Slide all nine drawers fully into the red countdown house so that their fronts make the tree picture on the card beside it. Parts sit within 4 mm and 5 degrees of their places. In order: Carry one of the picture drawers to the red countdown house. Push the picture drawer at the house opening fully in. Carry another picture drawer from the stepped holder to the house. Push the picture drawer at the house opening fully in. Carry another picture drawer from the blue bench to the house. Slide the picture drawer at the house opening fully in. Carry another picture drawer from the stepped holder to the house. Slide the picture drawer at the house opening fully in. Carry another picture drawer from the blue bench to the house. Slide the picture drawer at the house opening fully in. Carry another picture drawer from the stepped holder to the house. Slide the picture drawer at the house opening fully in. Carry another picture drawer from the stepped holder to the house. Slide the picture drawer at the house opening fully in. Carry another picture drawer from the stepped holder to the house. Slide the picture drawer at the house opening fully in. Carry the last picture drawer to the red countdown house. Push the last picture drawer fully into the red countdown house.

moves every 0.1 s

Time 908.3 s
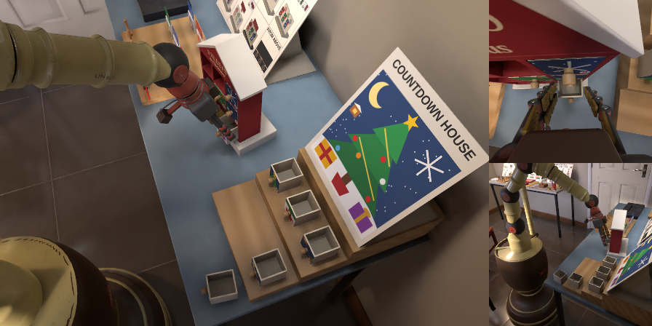C559 R487690393532593520553500415061e398570318

R480502486
R475504481
R481505476
R492506474
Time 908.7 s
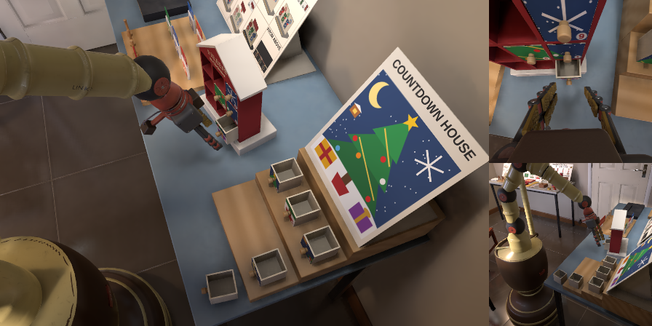C559 R478691386532593520553500415061e392568312

R505506477
R513506484
R517502496
R518499506
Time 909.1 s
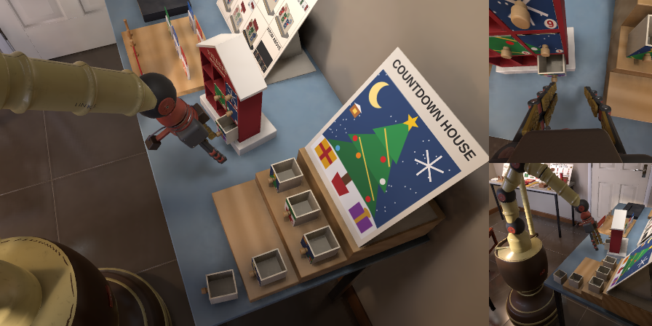C559 R483694380531593520553500415061e395569311

R516497509
R514497508
R510497505
R506497503
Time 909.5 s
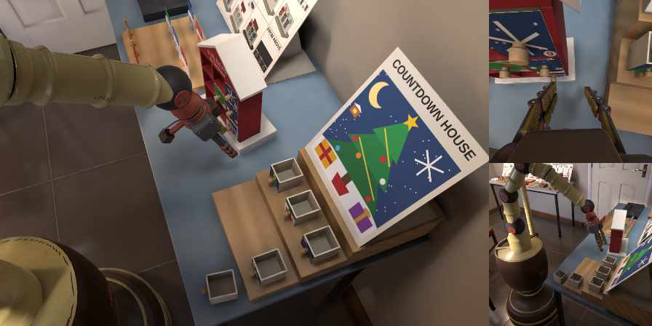C559 R489694383531593519553500415061e399570315

R503498501
hold
hold
R499498494500501500500
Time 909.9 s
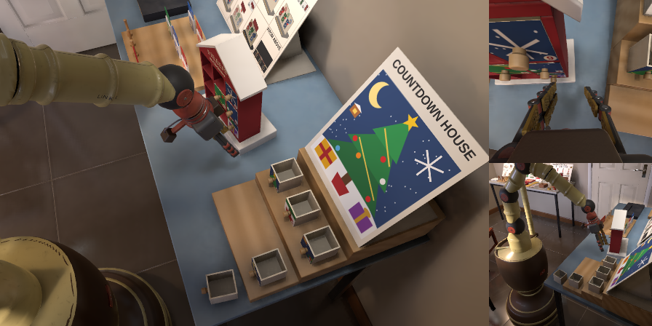C559 R489694384531593520553500415061e400571315

R498497487
R496496475500503500500
R495495464500505500500
R493495455500507500500
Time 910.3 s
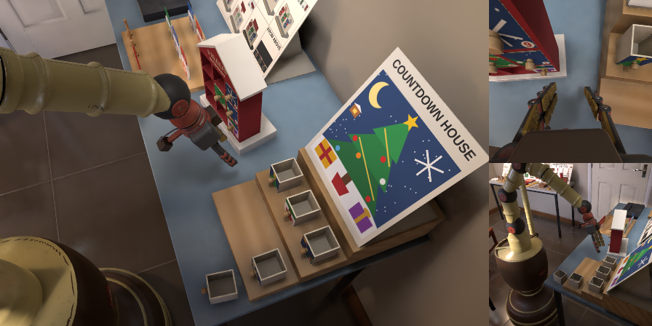C559 R488693375532593518549500413061e396569310

R492495449500509500500
R492495447500511500500
R492494446499512500500
R492494446499509500500
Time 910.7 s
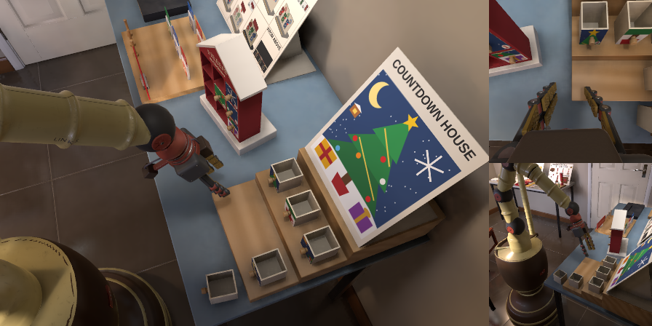C559 R485691353535593514536501407061e387565300

R492495447499506500500
R493495447499504500500
R493495446499503500500
R493495446499503500500
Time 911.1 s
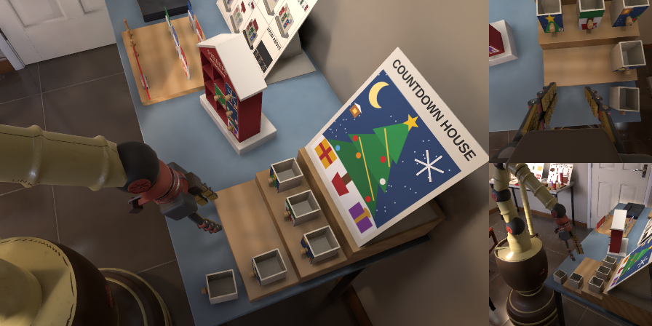C559 R482689331536593512530501405061e377564293

R493496446499503500500
R493497446499503500500
R494497447499504500500
R495499452499504500500
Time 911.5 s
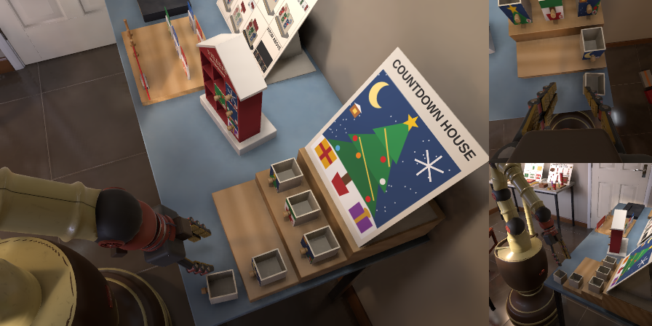C559 R478688309536592511526501403061e369563290

R496500459499504500500
R497501470498504500500
R499501481498504500500
R499501491
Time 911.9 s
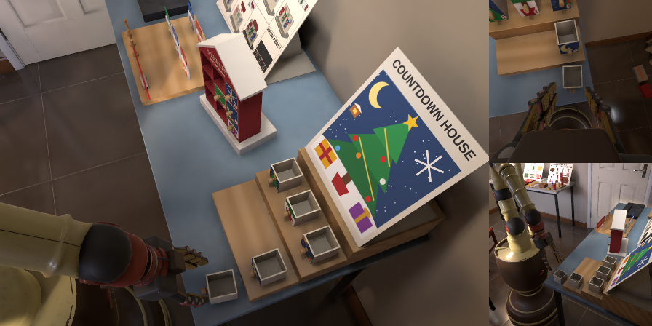C559 R477689296537592508521500402061e367563290

hold
hold
R500498499
hold
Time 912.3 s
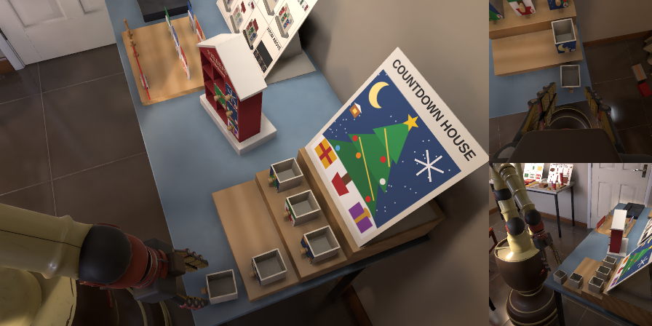C559 R477689295537593507520500402061e367563290

R501501500
R503505500
R505510501
R507514501
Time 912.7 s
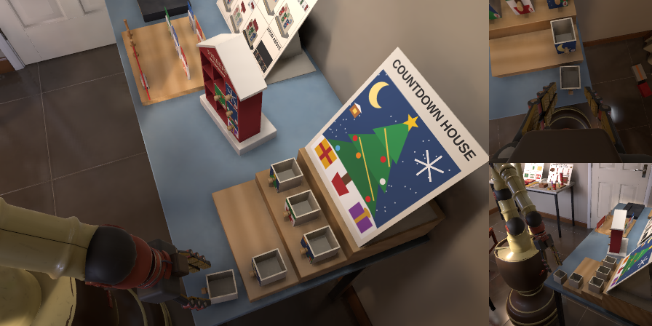C559 R478691296537593507520500402061e370564290

R507517501
R507517501500501500500
R505513500
R503507500
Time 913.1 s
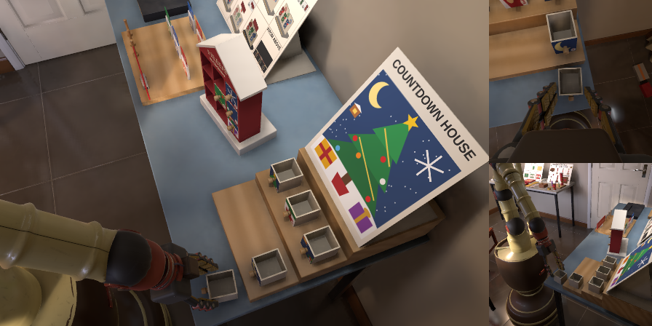C559 R482699296536593507519500402061e378565290

hold
R499499500
R499499499501500500480
hold
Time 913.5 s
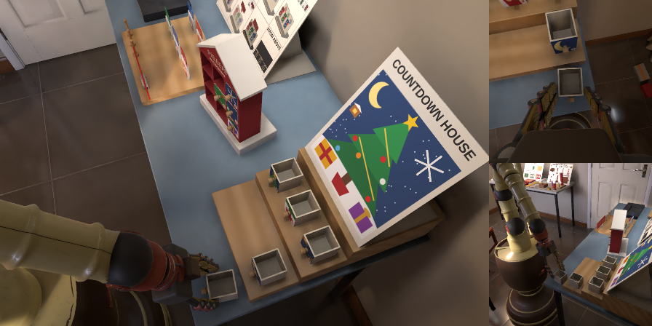C559 R482700296537593507519500402061e379565290

R500499499
hold
hold
hold
